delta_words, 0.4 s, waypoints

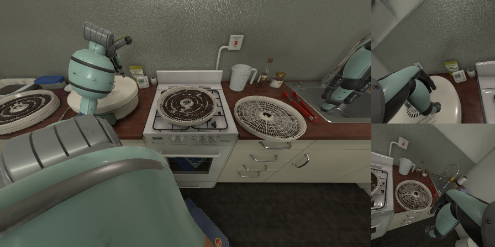R 286 146 206, 0 100 0, 71 0 70, 33, tips 15 22 124, 21 70 126, 4 71 125, -12 71 122. L -314 252 591, 1 97 24, 61 19 -77, 33, tips 15 -23 124, 21 -71 126, 4 -71 125, -13 -72 122. Camera 1376, -1 72 69, 100 1 0

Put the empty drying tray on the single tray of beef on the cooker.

R right 49 down 51 away 30 tipaway 5 ccw 14 tipright 3 close 1t500500500i500500500m500500500r500500500 L right 147 down 15 near 2 cw 3 tipright 4 open 1t500500501i500500500m500500500r500500500
